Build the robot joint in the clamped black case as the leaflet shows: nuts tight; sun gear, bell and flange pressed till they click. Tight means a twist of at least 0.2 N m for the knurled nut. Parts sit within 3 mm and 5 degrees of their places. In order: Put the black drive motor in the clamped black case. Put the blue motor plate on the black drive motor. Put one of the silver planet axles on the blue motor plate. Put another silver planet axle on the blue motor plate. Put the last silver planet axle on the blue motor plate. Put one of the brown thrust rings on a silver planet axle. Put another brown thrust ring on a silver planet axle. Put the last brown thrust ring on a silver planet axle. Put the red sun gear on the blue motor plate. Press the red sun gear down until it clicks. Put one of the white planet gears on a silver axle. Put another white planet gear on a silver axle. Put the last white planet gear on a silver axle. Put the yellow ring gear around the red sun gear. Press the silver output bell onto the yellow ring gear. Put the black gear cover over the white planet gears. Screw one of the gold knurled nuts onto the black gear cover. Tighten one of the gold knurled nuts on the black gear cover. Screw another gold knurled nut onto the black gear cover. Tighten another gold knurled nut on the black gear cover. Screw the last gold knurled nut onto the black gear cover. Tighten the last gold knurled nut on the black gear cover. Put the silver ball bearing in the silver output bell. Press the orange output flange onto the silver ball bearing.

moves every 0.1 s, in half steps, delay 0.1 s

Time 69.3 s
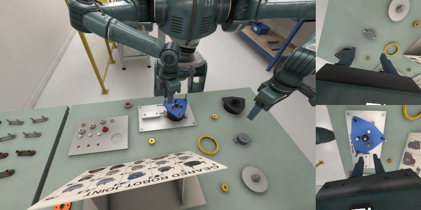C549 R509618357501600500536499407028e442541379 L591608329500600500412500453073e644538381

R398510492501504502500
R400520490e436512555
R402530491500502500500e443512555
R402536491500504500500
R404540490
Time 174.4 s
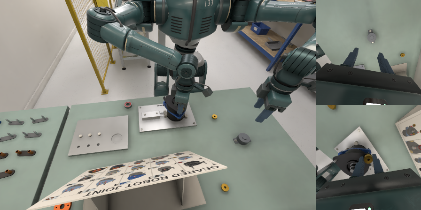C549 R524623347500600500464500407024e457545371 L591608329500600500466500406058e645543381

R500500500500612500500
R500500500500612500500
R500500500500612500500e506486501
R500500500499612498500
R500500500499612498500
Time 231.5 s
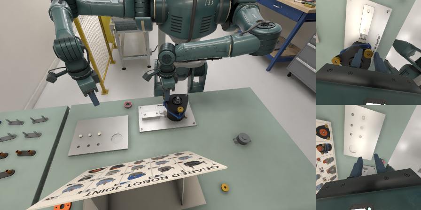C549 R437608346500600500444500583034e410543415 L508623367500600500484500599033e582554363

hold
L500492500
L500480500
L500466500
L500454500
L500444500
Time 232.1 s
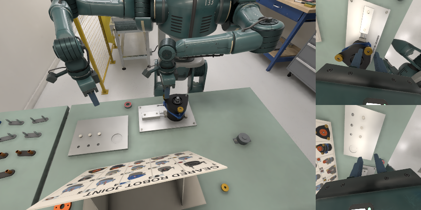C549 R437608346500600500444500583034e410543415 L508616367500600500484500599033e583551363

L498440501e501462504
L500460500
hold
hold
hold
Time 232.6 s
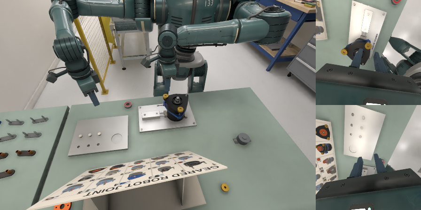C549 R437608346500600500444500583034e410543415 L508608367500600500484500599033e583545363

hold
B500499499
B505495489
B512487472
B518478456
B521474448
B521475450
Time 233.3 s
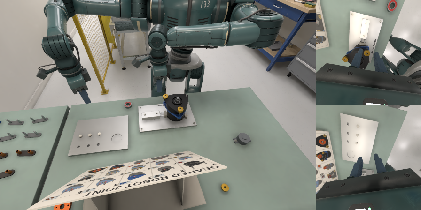C549 R425607350499600500450500587034e402543421 L497608365499600500492500600033e571546356

B517481461
B509490480
hold
hold
hold
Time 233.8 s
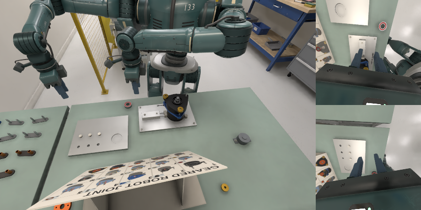C549 R404608357500600500461501592034e390543431 L477608364500600500503500600033e551546346

hold
hold
hold
hold
hold
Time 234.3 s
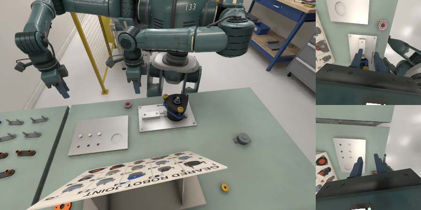C549 R404608357500600500461500592034e391543430 L478608364500600500503500600033e551546347

L517502486500492500507
L535502469500484500500
L559504451501474502500
L572504439499466503500
L580506432498462501500
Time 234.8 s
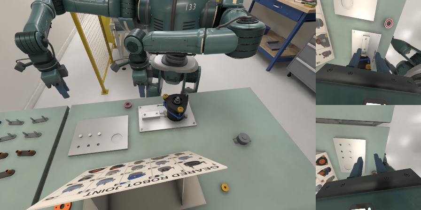C549 R404608357500600500461500592034e391543430 L485608358499600500492500600040e559546344

L580506432500462500500
L580506432500462500500
L581506431500462500500
L581504431498464501500
L581504431498462501500e574498510
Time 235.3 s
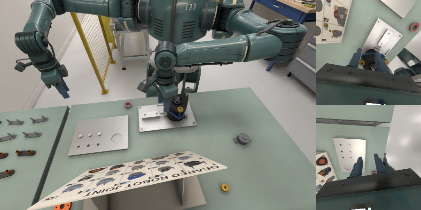C549 R404608357500600500461500592034e391543430 L507610340498600499457500590040e583547342

L581506434500462500500e567498513
L580506432500462500500
L580508432498462501500
L580510432498462501500
L573516436497464499500
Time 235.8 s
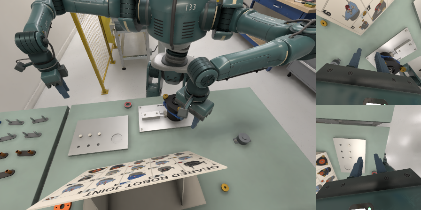C549 R404608357500600500461500592034e391543430 L528611321497600498428499570040e601548346

L565524442499464498500
L561532444500462500500
L561538447498462501500
L559538448497464499500
L559538448499462498500e507510503
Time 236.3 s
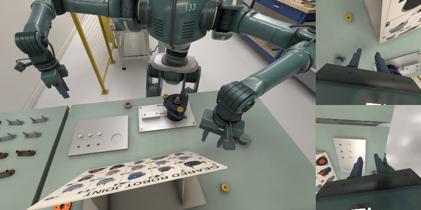C549 R404608357500600500461500592034e391543430 L546618305497600496409499541040e610552348

L554536447499462498500
L548538446499462498500
L535540445500464500500
L520542443503464501500
L503544440504464499500
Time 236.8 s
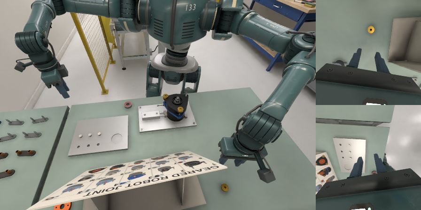C549 R404608357500600500461500592034e391543430 L560629290500600496400500506040e608557348

L493544442504466499500
L491542458503474501500
L494538477500484500500
L498524489
hold
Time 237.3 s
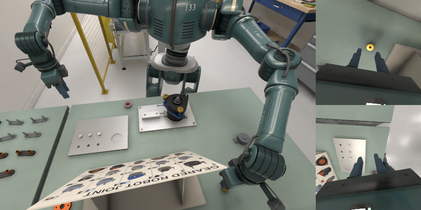C549 R404608357500600500461500592034e391543430 L560641278500600500402500479040e591566343

L500500500500500500500
hold
L500500500
L499502498
L496514498500494500500
L495528496500490500500
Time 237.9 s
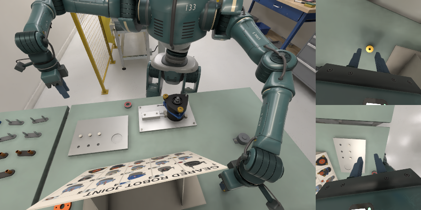C549 R404608357500600500461500592034e391543430 L560642277500600500402500479040e590567343

L495534496500490500500
L496534498
L499526498
L500516500
L500506500
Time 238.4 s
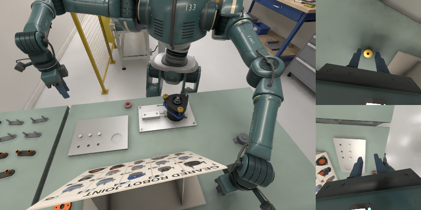C549 R404608357500600500461500592034e391543430 L559650276500600500404500473040e585572343

L500502500
L500500500500498500475
hold
L500500500
hold
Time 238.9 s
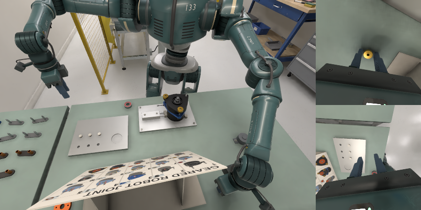C549 R404608357500600500461500592034e391543430 L559651276500600500404500472026e584573343

hold
hold
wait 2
L500484500
L499468506500498500500
L502458528500490500500
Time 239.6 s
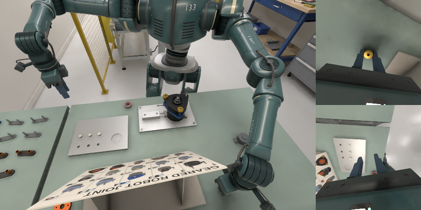C549 R404608357500600500461500592034e391543430 L559648276500600500404500472025e585572343

L503454551500482500500
L505448569500474500500
L505446583500470500500
L500448589500468500500
L493452589501468502500e560462525
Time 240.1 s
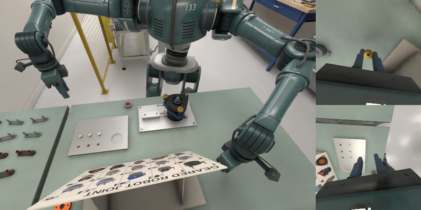C549 R404608357500600500461500592034e391543430 L559635293500600499412500453025e606561347

Re500496500 L482456592503468501500e544464523
L473458593502468499500
L467462590502468499500
L464462589501468502500
L463462592501466502500
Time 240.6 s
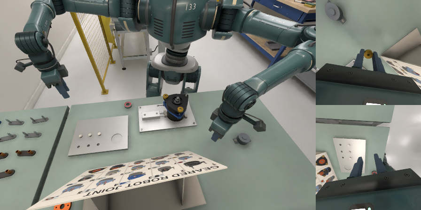C549 R404608357500600500461500592034e391543430 L553624317500600499429500429025e617552352

L463462592502466499500
L461462589502468499500
L459462590500470500500e487476495
L460468592500470500500e480472492
L462476593500468500500
